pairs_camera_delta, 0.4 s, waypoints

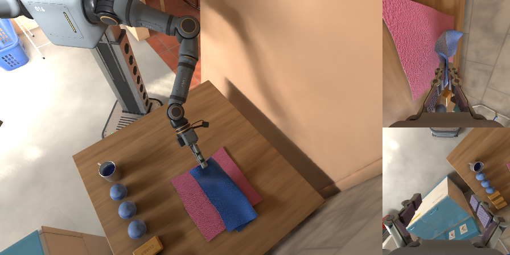R -591 -13 622, 4 49 87, 98 14 -13, 106. L 46 141 876, 48 87 11, 26 -3 -96, 4. Camera 1701, -5 -50 -87

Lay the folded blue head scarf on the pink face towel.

R: position x=+1 y=+1 z=-1 rotation rx=-0.1 ry=+0.0 rz=+0.0 grip=+1 | L: position x=-17 y=-2 z=+58 rotation rx=+0.9 ry=-0.4 rz=+0.2 grip=-4
